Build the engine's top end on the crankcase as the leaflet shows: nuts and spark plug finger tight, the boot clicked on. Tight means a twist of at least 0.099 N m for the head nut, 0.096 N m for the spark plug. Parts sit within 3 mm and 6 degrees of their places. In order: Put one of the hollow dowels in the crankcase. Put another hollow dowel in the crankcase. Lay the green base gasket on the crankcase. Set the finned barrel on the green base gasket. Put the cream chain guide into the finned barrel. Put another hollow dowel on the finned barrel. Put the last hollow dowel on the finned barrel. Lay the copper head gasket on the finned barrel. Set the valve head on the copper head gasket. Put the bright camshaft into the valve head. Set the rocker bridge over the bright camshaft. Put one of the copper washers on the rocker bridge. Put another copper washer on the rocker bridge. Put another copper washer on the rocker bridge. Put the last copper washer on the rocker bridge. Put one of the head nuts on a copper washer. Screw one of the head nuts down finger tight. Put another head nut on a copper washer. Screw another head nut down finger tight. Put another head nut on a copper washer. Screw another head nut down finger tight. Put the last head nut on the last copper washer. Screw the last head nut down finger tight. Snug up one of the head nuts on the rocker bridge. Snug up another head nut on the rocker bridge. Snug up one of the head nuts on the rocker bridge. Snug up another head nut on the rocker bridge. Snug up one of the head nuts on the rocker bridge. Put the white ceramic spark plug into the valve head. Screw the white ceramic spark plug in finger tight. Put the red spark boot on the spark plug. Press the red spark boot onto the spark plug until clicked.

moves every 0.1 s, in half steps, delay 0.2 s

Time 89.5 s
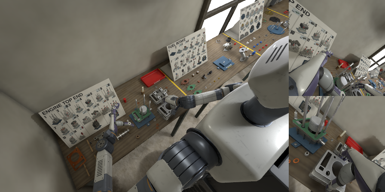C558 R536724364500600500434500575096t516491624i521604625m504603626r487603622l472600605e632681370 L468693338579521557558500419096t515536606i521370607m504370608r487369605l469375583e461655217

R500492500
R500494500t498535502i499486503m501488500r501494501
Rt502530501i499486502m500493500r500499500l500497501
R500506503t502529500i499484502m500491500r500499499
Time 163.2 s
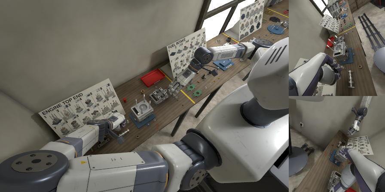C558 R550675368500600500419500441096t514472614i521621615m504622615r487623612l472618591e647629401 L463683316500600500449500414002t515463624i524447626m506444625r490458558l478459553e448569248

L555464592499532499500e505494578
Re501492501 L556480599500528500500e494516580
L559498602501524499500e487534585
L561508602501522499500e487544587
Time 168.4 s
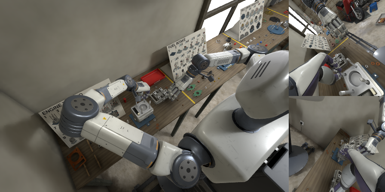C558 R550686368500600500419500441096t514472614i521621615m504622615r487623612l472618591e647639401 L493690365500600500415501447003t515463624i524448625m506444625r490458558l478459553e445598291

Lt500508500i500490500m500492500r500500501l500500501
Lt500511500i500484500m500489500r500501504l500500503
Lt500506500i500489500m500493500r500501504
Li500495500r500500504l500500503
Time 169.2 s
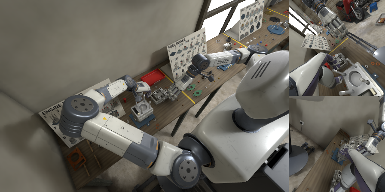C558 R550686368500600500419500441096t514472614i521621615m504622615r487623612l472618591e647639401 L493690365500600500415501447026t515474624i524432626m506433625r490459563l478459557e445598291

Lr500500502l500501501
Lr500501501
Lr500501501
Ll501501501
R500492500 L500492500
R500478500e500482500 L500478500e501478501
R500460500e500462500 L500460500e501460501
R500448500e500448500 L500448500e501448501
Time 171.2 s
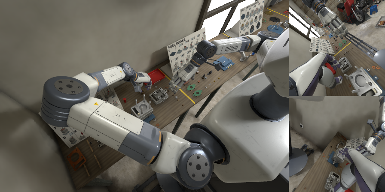C558 R550665368500600500419500441096t514472614i521621615m504622615r487623612l472618591e647618401 L493668365500600500415501447026t515474624i524433626m506433625r490460566l479461559e446577291

L493500490500496500500
L483500480500492500500
L472500468500488500500
L464498457500484500500
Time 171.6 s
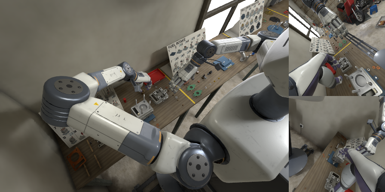C558 R550664368500600500419500441096t514472614i521621615m504622615r487623612l472618591e647618401 L493668365500600500416501446026t515474624i524433626m506433625r490460566l479461559e445576291

L453498442499478501500e485486429
L445498431500474500500e484484413
L438500421500470500500e485484401
L433500415500468500500e492484394
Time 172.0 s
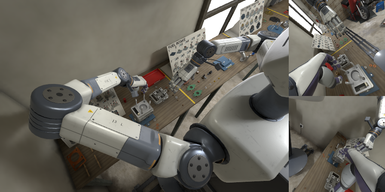C558 R550664368500600500419500441096t514472614i521621615m504622615r487623612l472618591e647618401 L487668357500600500422500438026t515474624i524433626m506433625r490460566l479461559e443574281

L427506412499466501500e497490390
L424512412499464501500e502498390
L424522412500464500500e505504395
L428534411499464499500e509512403
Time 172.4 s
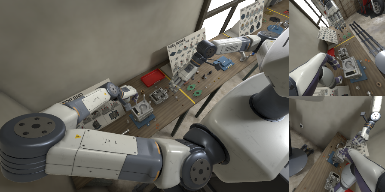C558 R550665368500600500419500441096t514472614i521621615m504622615r487623612l472618591e647618401 L476668344500600501434501425026t515474624i524433626m506433625r490460566l479461559e441572261

L434546414497466500500e509518414
L438556415499466501500e510526424
L438558415499466501500e512526428
L438558412499466501500
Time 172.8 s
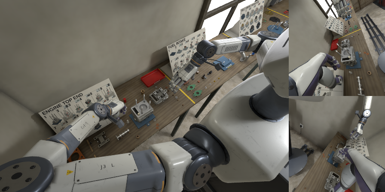C558 R550664368500600500419500441096t514472614i521621615m504622615r487623612l472618591e647618401 L460674325501600501456501410026t515474624i524433626m506433625r490460566l479461559e442574241

L442554417499470501500
L445552425499472501500
L449546435499474501500
L456538445499478501500
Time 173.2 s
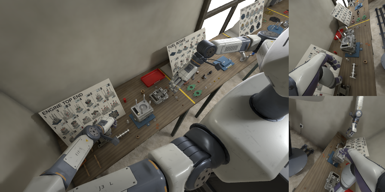C558 R550664368500600500419500441096t514472614i521621615m504622615r487623612l472618591e647618401 L449685309500600501477501403026t515474624i524433626m506433625r490460566l479461559e445581227

L466528455500482500500
L474520464500486500500
L488512479
hold
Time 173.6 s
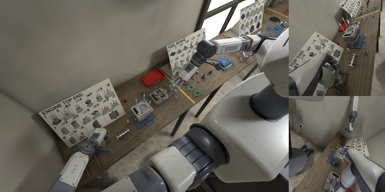C558 R550664368500600500419500441096t514472614i521621615m504622615r487623612l472618591e647618401 L440693298500600501492501400026t515474624i524433626m506433625r490460566l479461559e448586219

hold
L500500500
hold
L499500501
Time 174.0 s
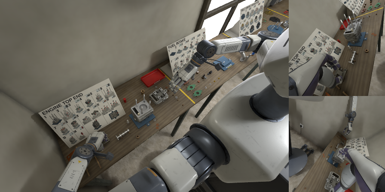C558 R550664368500600500419500441096t514472614i521621615m504622615r487623612l472618591e647618401 L439694295500600501495501400026t515474624i524433626m506433625r490460566l479461559e449587217

L494498508503500503500
L488496522510498504500
L478494541517496509500
L465490556524492510500e497540494
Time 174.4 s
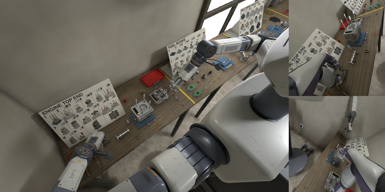C558 R550664368500600500419500441096t514472614i521621615m504622615r487623612l472618591e647618401 L439694295500600500495500400026t515474624i524433626m506433625r490460566l479461559e449587217

L453486567528488515500e496548496
L439482572532482519500e499560496
L428480575533476523500e500574492
L415482565529470525500
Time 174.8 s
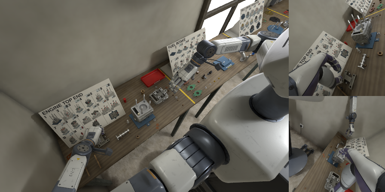C558 R550664368500600500419500441096t514472614i521621615m504622615r487623612l472618591e647618401 L432692305493599514499514401026t515474624i524433626m506433625r490460566l479461559e448593216

L405484554526464525500e509596495
L399488539519458523500e511598497
L399504519511454517500e517604500
L405520499503452511500e523608503
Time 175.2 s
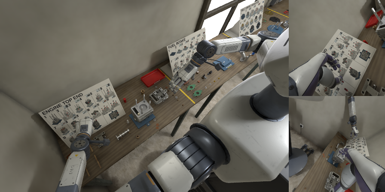C558 R550664368500600500419500441096t514472614i521621615m504622615r487623612l472618591e647618401 L416688318474592530513535407026t515474624i524433626m506433625r490460566l479461559e449608215

L418534481496454501500e531606506
L439554465489458491500e537606509
L461568457483464483500e539600512
L487578457481472474500e542596515
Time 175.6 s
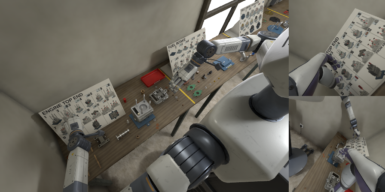C558 R549664368500600500419500441096t514472614i521621615m504622615r487623612l472618591e647618401 L400690320460588525533540415026t515474624i524433626m506433625r490460566l479461559e452627215

L505580462482482470500e542586518
L520576469484490469500e541576519
L532570475488498467500e539566521
L540560484492502469500e536558521
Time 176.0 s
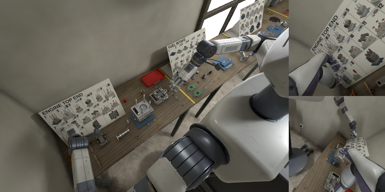C558 R550664368500600500419500441096t514472614i521621615m504622615r487623612l472618591e647618401 L394705311470595506558523421026t515474624i524433626m506433625r490460566l479461559e460645218

L541552491495504472500e534548518
L537540495498506477500e525538515
L528528498499506482500e520526512
L521518499500506489500e513516507
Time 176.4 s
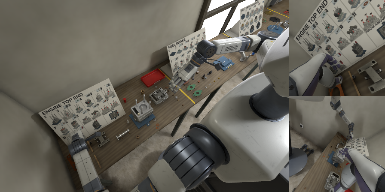C558 R550664368500600500419500441096t514472614i521621615m504622615r487623612l472618591e647618401 L401717307491600500560506421026t515474624i524433626m506433625r490460566l479461559e467656221

L511508500500502494500e507508504
hold
hold
hold
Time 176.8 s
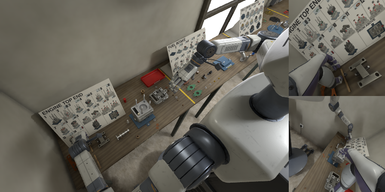C558 R550664368500600500419500441096t514472614i521621615m504622615r487623612l472618591e647618401 L406721307500600500558500419026t515474624i524433626m506433625r490460566l479461559e470660223

hold
Lt500505501i499493501m500505497
Lt500517502i497480502m499517484
Lt501528501i494470500m499523467
Lt501531498i494472497m500517457
Lt500523497i494482496m501507470
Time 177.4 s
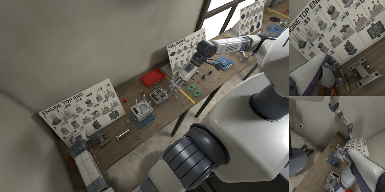C558 R550664368500600500419500441096t514472614i521621615m504622615r487623612l472618591e647618401 L406721306500600500558500419037t514484626i522418628m505445615r490460566l479461559e470660223

Lm501500484
Lm501499494
hold
L500502500t501494501i500506501m500500499
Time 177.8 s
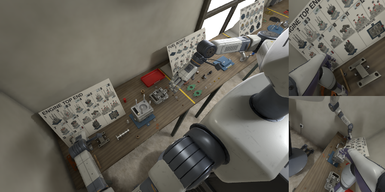C558 R550664368500600500419500441096t514472614i521621615m504622615r487623612l472618591e647618401 L406721307500600500558500419071t515512623i515395624m506457576r490460566l479461559e470660223

L500508500t500484501i500511501
L499514501t500485501i500514501
L499520501t500488500i500514500
L499524501t500488500i500514500
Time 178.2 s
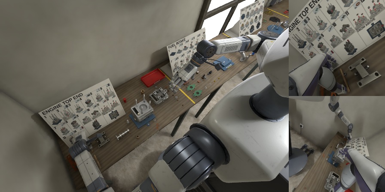C558 R550664368500600500419500441096t514472614i521621615m504622615r487623612l472618591e647618401 L406722306500600500558500419056t515501624i515404625m506456575r490460566l479461559e470660223

L497530503t500486500i500513500
L496534501t500487500i500513500
L499534501t500490500i500512500
L499532501t500491500i500505500
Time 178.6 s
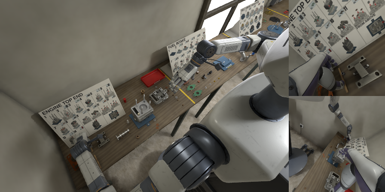C558 R550664368500600500419500441096t514472614i521621615m504622615r487623612l472618591e647618401 L406726307500600500558500419035t515488624i515419625m506456575r490460566l479461559e471662225

L500526503t500498500i500504500
L499522501501500499500t500497500i500503500
L500518500t500497499i500504499
L500512500t501487497i501513497m500500497r500499498l500500498
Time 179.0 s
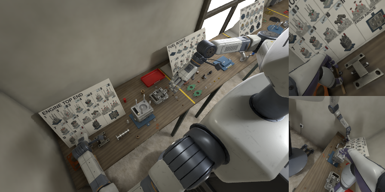C558 R550664368500600500419500441096t514472614i521621615m504622615r487623612l472618591e647618401 L405733307500600500558500419019t515477625i515430625m506456574r490460566l479461559e471664228

L500508500t500496499i500504499m500500499r500500499l501500500
Lt501491498i501509498m500500498r500500498l500500499
L500502500t500506502i499493502m500500502r500500501l500500501
Ll500500501
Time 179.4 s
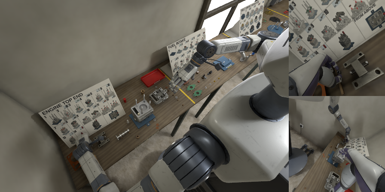C558 R550664368500600500419500441096t514472614i521621615m504622615r487623612l472618591e647618401 L405735307501600500558500419007t515469623i516438624m506457573r490460565l479461558e471665229

hold
hold
Lt500493500i500505500
Li500505500
Li500505500
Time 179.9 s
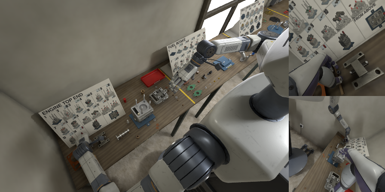C558 R550664368500600500419500441096t514472614i521621615m504622615r487623612l472618591e647618401 L405735307501600500558500419015t515474625i515432625m506456574r490460566l479461559e471665229

Lt499495500i500505500
Lt499496500i500505500
Lt500495500i501505500
Lt500495500i501506500
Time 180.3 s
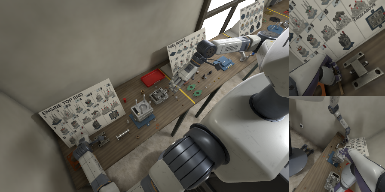C558 R550664368500600500419500441096t514472614i521621615m504622615r487623612l472618591e647618401 L405735307501600500558500419005t516467625i515437626m506457574r490460566l479461559e471665229

Lt500497499i501504499
Lt500493497i501507497m500500497r500500497l500500498
hold
Lt501490498i501508498m500500497r500500497l501500497
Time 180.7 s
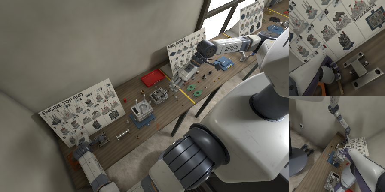C558 R550664368500600500419500441096t514472614i521621615m504622615r487623612l472618591e647618401 L405735307500600500558500419000t515464625i516441626m506457574r490460566l479461559e471665229

Lm500500497r500500497
Lt500491498m500500497l501499498
Lm500500497r500500497l500500498
hold
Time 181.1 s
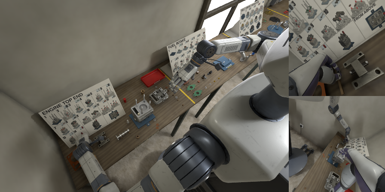C558 R550664368500600500419500441096t514472614i521621615m504622615r487623612l472618591e647618401 L405735307501600500558500419000t515463625i516441626m506456571r490460562l479461556e471665229

Li501509497m500500497r500499498l500499498
hold
L500500500
L500492500
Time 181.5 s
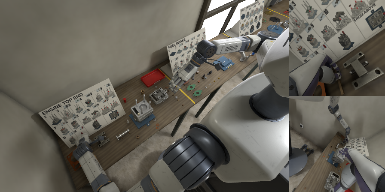C558 R550664368500600500419500441096t514472614i521621615m504622615r487623612l472618591e647618401 L405735307500600500558500419000t515463625i516441626m506456568r490460560l479460554e471665229

L500480500
L500466500t501493498i501507498r500499499
L504456502500502500500t501494498i501506498m500500501r500499500
L511442503500506500500r500500501l500500501
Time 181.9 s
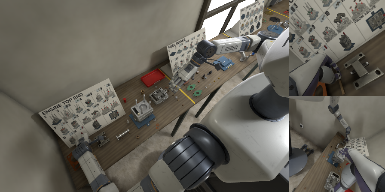C558 R550664368500600500419500441096t514472614i521621615m504622615r487623612l472618591e647618401 L405733307500600500558500419000t515463625i516442626m507456566r490459559l479459553e471664228

L520430506500512500500
L532426513500522500500m500500501
L543428519500530500500
L549434522500536500500
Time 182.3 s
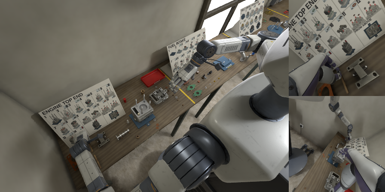C558 R550664368500600500419500441096t514472614i521621615m504622615r487623612l472618591e647618401 L407723308500600500555500417000t515464625i516441626m507456567r490459560l479459554e470660224

L552440522500538500500
L553444524499538499500
L555446525500538497500t500493498i501508498
L555448525501538499500t500492498m500500499
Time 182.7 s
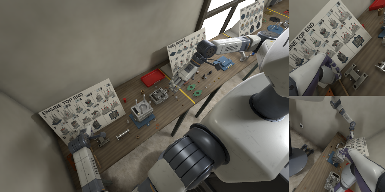C558 R550664368500600500419500441096t514472614i521621615m504622615r487623612l472618591e647618401 L417709312499600500533500406000t515464625i516441626m507456568r490459560l478459554e466653219

L555450522501538499500t501491497i502509497r500499499l500500499
L556448521500538500500m500500498r500499498
L556448521499538499500
L556446521499538499500t501492498i501508498
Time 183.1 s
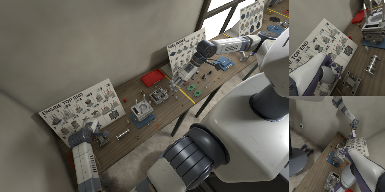C558 R550664368500600500419500441096t514472614i521621615m504622615r487623612l472618591e647618401 L428699317500600500509500400000t515463625i516442626m507456567r490458559l478459554e462648218

L556444521501538499500
L556446521501538499500t501491497i501509497e484494518
L557448522500538500500t501492497
L557450525499538499500t501493498i501508498
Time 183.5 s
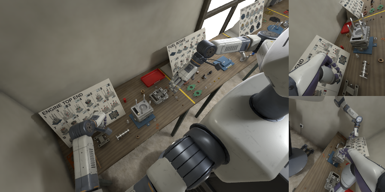C558 R550664368500600500419500441096t514472614i521621615m504622615r487623612l472618591e647618401 L439689321500600500484500401000t515463625i516442626m507456566r490458558l478459553e458644220

L557450525499538499500t500494498i500506498m500500501r500501501
L559454527501538499500l501500501
L563460528501538499500m500500502r500501502
L574470531500538500500
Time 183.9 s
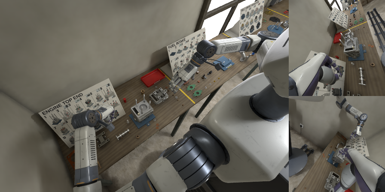C558 R550664368500600500419500441096t514472614i521621615m504622615r487623612l472618591e647618401 L450679325500600500460500409000t515464625i516442626m507456566r490458559l478459553e455644225

L584480536499536499500
L591488543499536499500
L594494549500534500500
L592496547500530500500
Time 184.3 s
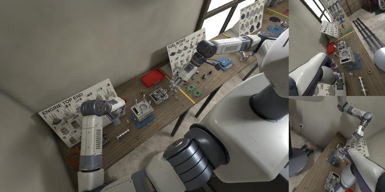C558 R550664368500600500419500441096t514472614i521621615m504622615r487623612l472618591e647618401 L464674331500600500438500421000t515464624i516442626m507456568r490459560l479459554e452647235

L587500542500526500500
L571504534501520499500
L559510530501516499500
L541514522501510499500
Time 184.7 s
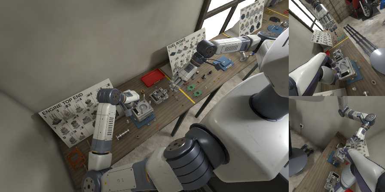C558 R550664368500600500419500441096t514472614i521621615m504622615r487623612l472618591e647618401 L481674340500600500424500435000t515464624i516442626m507456568r490459560l479459554e453653250

L525516518
L513516510
L507512507
L503506503500500500500
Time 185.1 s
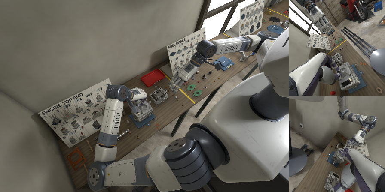C558 R550664368500600500419500441096t514472614i521621615m504622615r487623612l472618591e647618401 L488676344500600500420500439000t515464624i516442626m507456568r490459560l479459554e455657257

L501502501
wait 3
L503500500
L503502500
L503504500
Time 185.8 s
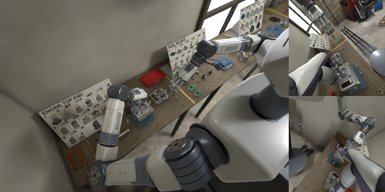C558 R550664368500600500419500441096t514472614i521621615m504622615r487623612l472618591e647618401 L489677345500600500420500439000t515464624i516442626m507456568r490459560l479459554e455657258

L503506500
hold
L503504500
hold
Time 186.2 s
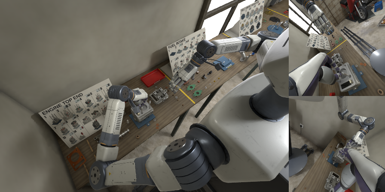C558 R550664368500600500419500441096t514472614i521621615m504622615r487623612l472618591e647618401 L489678345500600500420500439000t515464624i516442626m507456568r490459560l479459554e456658258

hold
Lt501494499l500501501
hold
hold
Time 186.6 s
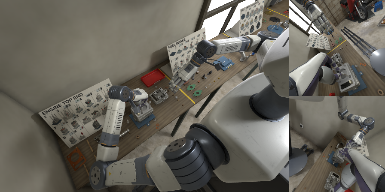C558 R550664368500600500419500441096t514472614i521621615m504622615r487623612l472618591e647618401 L490678345500600500420500439000t515464624i516442626m507456568r490459560l479459554e456658258

hold
hold
L500502500
L500504500
L500506500
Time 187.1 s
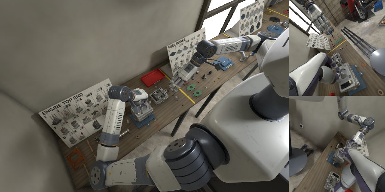C558 R550664368500600500419500441096t514472614i521621615m504622615r487623612l472618591e647618401 L490678345500600500420500439000t515464625i516442626m507456568r490459560l479460555e456658258

L500506500
L500506500
L499506499
L499506499
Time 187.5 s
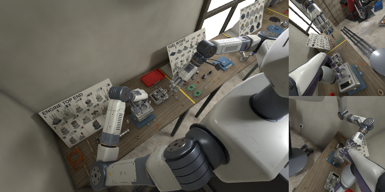C558 R550664368500600500419500441096t514472614i521621615m504622615r487623612l472618591e647618401 L490679345500600500420500439000t515464625i516442626m507456568r490459560l479460555e456658258

hold
hold
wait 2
R494508503 L500502500
R487516507 L500504500
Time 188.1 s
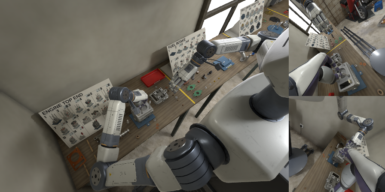C558 R550664368500600500419500441096t514472614i521621615m504622615r487623612l472618591e647618401 L490680345500600500420500439000t515464625i516442626m507456568r490459560l479460555e456658257

R479526512 L500506500
R471534516 L500508500
R461548520 L500510500
R456558526 L500510500
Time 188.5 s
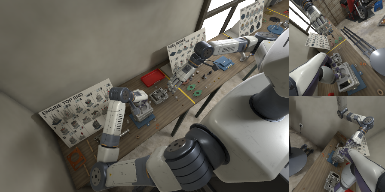C558 R547668369500600500419500441096t514472614i521621615m504622615r487623612l472618591e645620401 L490681345500600500420500439000t515464625i516442626m507456568r490459560l479460555e456659257

R450570531 L500510500
R447576534 L500512500
R444580534 L499514501
R444578534 L499516501
